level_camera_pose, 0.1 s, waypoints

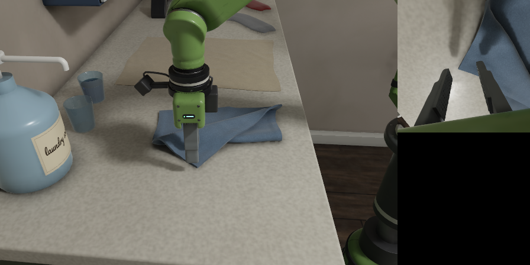R -20 388 479, 0 100 0, 2 0 100, 43. Camera 419, -1 58 81, 100 2 0
R495597370500600500502500600043

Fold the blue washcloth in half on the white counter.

R495599370500600502496498600043
